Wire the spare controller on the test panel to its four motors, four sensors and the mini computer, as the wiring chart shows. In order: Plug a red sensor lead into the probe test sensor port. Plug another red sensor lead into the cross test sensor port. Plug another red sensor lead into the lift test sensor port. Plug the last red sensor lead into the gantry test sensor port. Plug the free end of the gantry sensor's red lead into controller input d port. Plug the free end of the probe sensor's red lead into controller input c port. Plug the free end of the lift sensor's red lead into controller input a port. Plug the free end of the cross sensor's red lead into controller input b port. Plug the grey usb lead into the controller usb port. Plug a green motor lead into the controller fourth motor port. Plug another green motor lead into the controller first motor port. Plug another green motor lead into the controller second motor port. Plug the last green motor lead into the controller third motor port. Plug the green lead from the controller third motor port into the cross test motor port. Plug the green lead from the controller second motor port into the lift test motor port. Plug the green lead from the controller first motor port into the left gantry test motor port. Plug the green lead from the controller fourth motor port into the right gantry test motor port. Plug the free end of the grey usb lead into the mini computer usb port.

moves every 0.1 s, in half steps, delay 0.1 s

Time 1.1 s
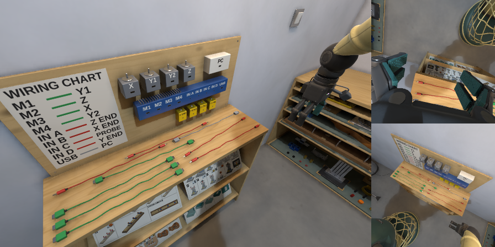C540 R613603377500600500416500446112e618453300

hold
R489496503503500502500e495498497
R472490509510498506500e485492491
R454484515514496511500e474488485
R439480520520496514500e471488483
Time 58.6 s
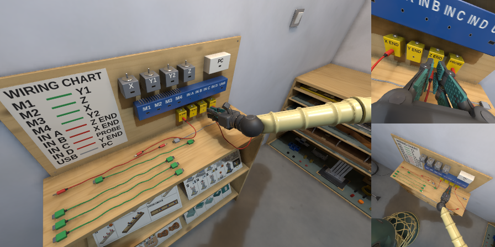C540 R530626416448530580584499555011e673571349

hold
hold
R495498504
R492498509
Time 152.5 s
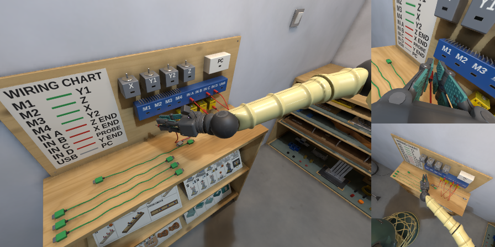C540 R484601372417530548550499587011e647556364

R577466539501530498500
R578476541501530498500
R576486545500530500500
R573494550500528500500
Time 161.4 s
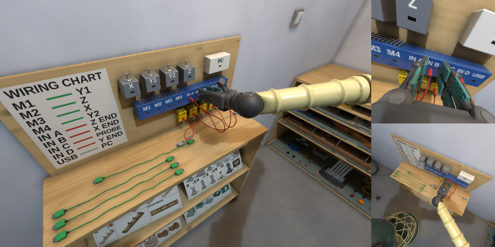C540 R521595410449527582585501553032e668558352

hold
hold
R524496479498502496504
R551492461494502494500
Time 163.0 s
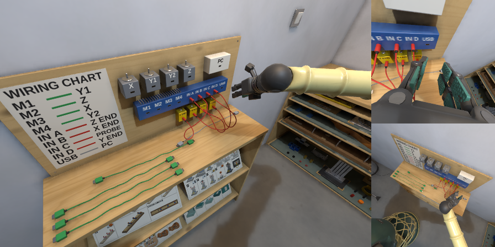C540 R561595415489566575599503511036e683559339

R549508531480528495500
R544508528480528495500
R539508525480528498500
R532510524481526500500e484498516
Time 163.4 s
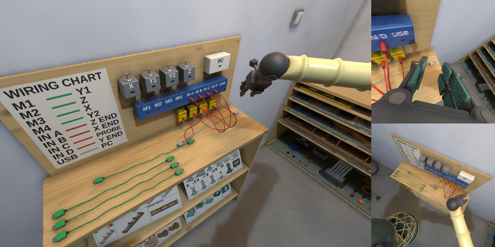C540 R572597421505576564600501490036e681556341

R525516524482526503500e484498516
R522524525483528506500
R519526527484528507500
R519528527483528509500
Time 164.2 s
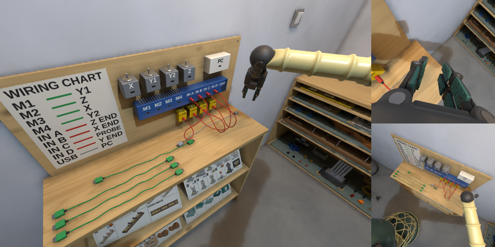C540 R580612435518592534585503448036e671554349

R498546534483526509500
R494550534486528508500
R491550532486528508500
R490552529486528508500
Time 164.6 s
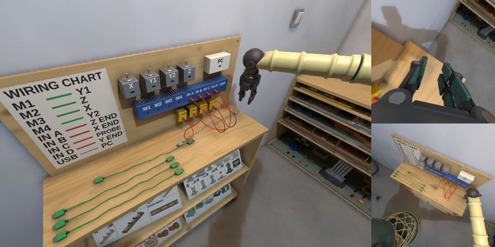C540 R579622442517596520574501433036e663554355

R488562528490528508500
R486572527492528509500
R488564521495522509500e473524519
R489546514499516506500
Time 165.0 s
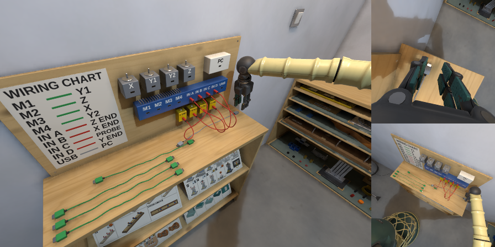C540 R577636448514598510559500419036e655557361

R494522506501508503500
R497504501
hold
R499498497500500500500
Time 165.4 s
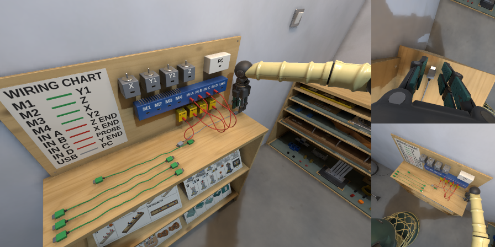C540 R576639449513599510556500417036e653558362

R499500497
R497504498
R498510496
R498516496
R499518497501500498500
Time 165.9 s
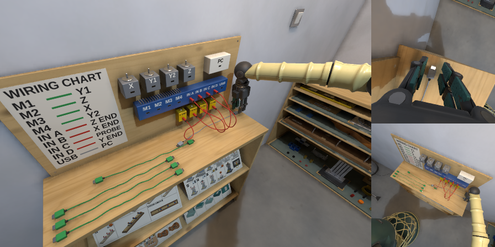C540 R576641448514599509556500417036e653559362

R499514497
R498510496
hold
hold
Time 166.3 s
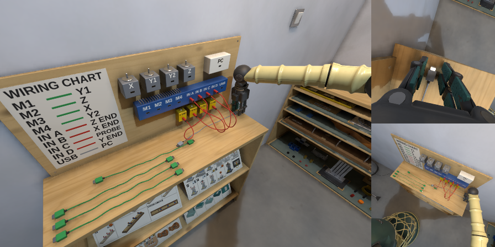C540 R576644448514598510556500417036e653560362

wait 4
R501496498
hold
hold
hold
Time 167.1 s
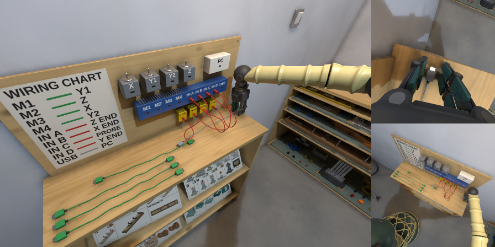C540 R576644448514599510556500417036e653560362

R498502499
R496504500
hold
R498500499
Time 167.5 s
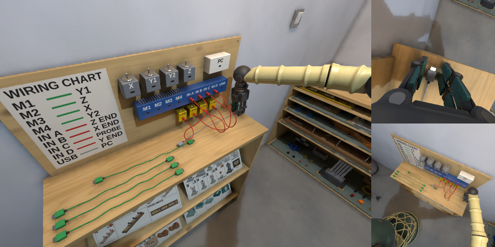C540 R575645448514599510556500417036e652560362

hold
hold
R500498500500500500464
hold
hold
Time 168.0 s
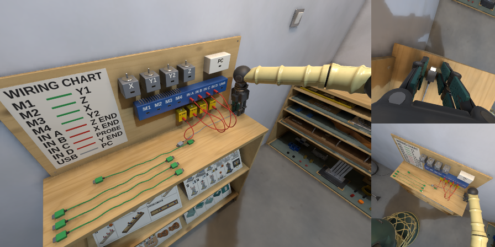C540 R576645448514599510556500417019e653560362

hold
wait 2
R509492505
R521486512
R531486518
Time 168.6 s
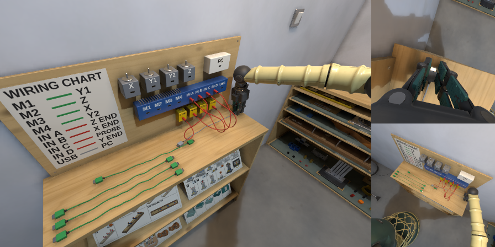C540 R578644450514599510556500417019e653559362

R536488521
R539488525
R540488526
R543490525500502500500
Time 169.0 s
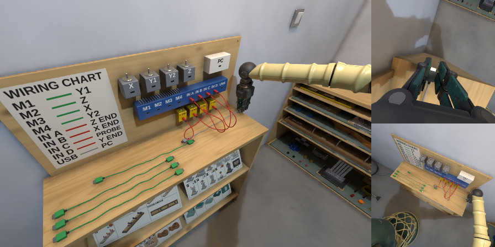C540 R585642454514599509556500417019e655559360

R543492526
R543494526
R543496526
R544498524
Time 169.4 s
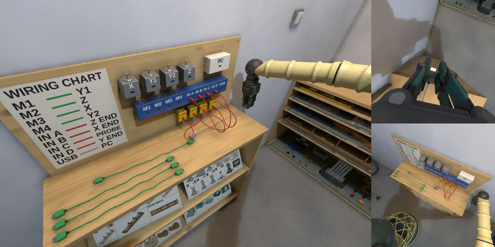C540 R596640461514599509555500416019e657559360

R543498521502502501500e509510496
R534498518e509510496
R523498512
R511496504
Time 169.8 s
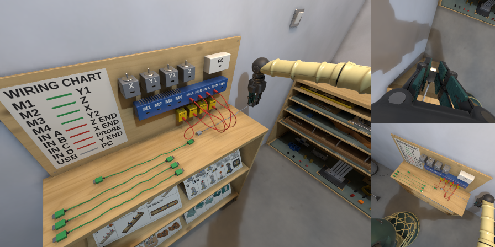C540 R603640465513599509554501416019e659561359

R503498499
hold
hold
hold
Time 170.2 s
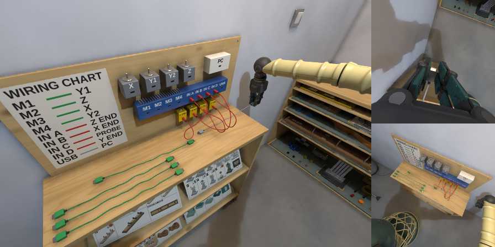C540 R605640465513599509554501416019e659560359

hold
R495498497
R495498497
hold
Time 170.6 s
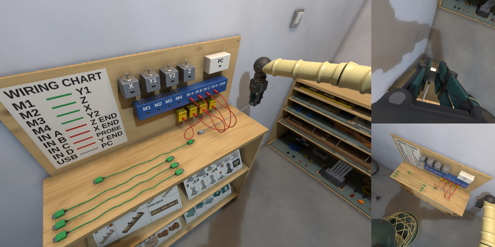C540 R604640465513599510554501416019e659560359

hold
R499500497
hold
R510498503
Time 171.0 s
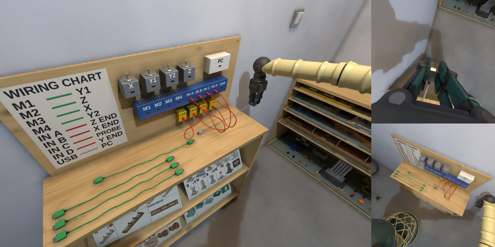C540 R604640465513599510554501416019e659560359

R526496511
R542490520
R551484523500502500500
R556478524
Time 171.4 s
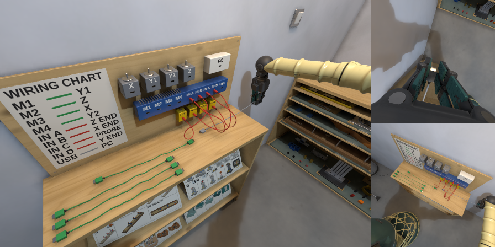C540 R610638468513599509554501416019e660560358

R555472521
R553466517501502498500
R547462514
R545460510
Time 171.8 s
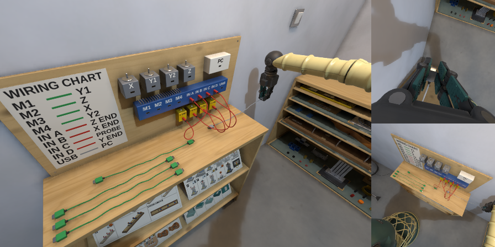C540 R623633473513599509553501415019e662559357

R550456506502500497500
R548452501
R546448497502500497500
R539444493503500495500
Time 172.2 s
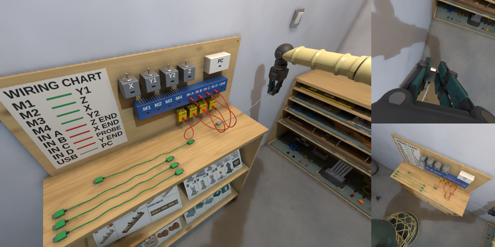C540 R635624474514598510553501415019e666556353

R527446486
R515444479501498494500
R508440475502496492500
R503438472504496493500
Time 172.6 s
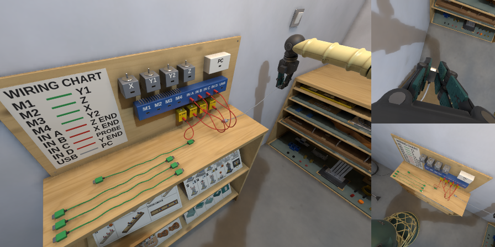C540 R642611471518597513554501416019e672554349

R504436470503496495500
R504436470501496494500
R501436475502494492500
R499440478502494492500
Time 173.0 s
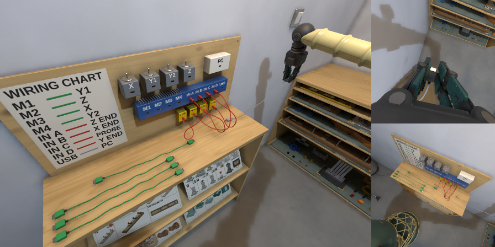C540 R644596466522596517557501418019e677552345

R499442478503494495500e509506493
R497442477504494493500e509508493
R492444474504494493500
R484444472504494493500
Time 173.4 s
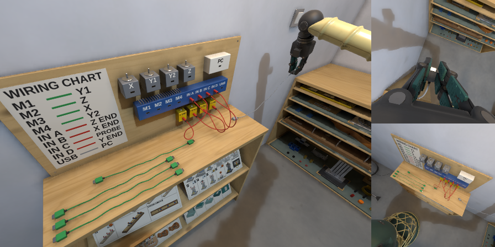C540 R643585461526594521561501420019e679552342

R479446469504494493500
R475448467504494493500
R471450467504494493500
R467450466504492493500
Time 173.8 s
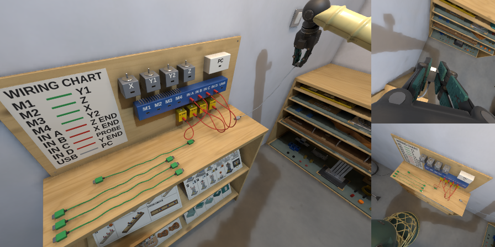C540 R638571454530592526565501424019e681551340

R467452466504492493500
R468454467504494493500
R471456467506494494500
R469460466506492494500
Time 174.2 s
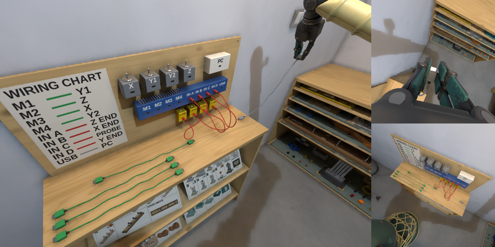C540 R632561447533589531569500427019e681549340

R469464466503492495500
R467466466503494495500
R464470467505494496500
R462472466505492496500
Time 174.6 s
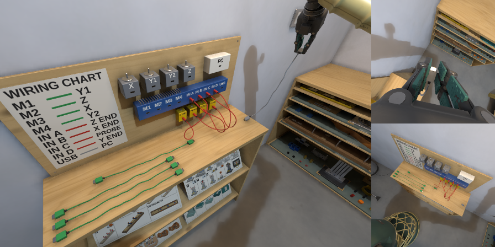C540 R622552438535586537573500432019e681547339

R460474465505492496500
R459476464505492496500
R456478465505492496500
R461480468505494496500
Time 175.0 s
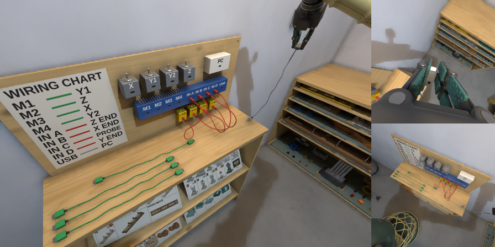C540 R612546430536583544577500437019e681546339

R469486474502496497500
R478490482501498498500
R489494491
hold
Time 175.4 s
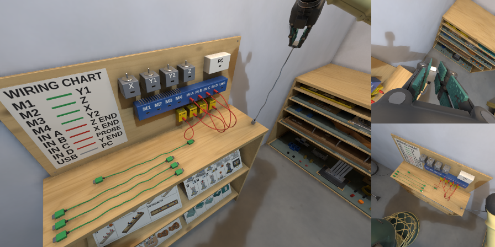C540 R608544427536581545578500438019e680544340

hold
hold
hold
hold
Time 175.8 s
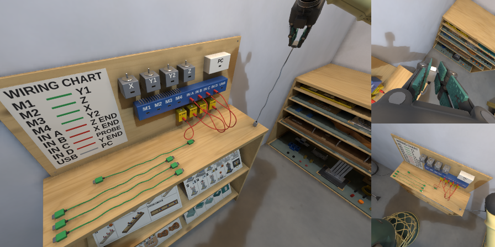C540 R608544427536582545578500438019e680544340

hold
hold
hold
hold
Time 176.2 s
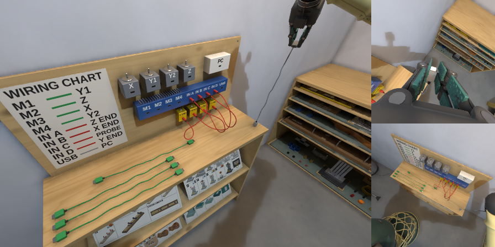C540 R608544427536581545578500438019e680544340

hold
R487488490497498501500
R473476479495498504500
R457470467492498505500
